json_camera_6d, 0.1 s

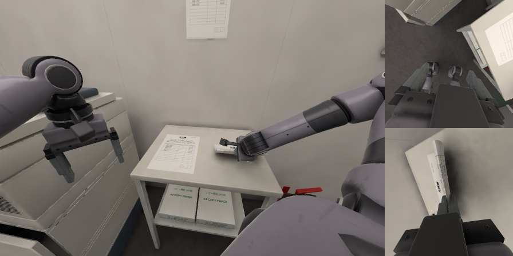R 212 113 594, 7 31 95, -5 95 -31, 6. L -239 93 321, 0 88 47, 80 -28 53, 94. Camera 1156, 0 -88 -47
{"right": {"position": [0.212, 0.113, 0.594], "rotation": [0.996, 0.029, -0.085, -0.054, 0.949, -0.310], "gripper": 0.006}, "left": {"position": [-0.239, 0.093, 0.321], "rotation": [-0.598, -0.380, 0.706, 0.801, -0.283, 0.527], "gripper": 0.094}}

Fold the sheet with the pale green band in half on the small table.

{"right": {"position": [0.212, 0.113, 0.595], "rotation": [0.996, 0.031, -0.084, -0.056, 0.949, -0.311], "gripper": 0.046}, "left": {"position": [-0.239, 0.093, 0.321], "rotation": [-0.598, -0.379, 0.706, 0.801, -0.283, 0.527], "gripper": 0.094}}
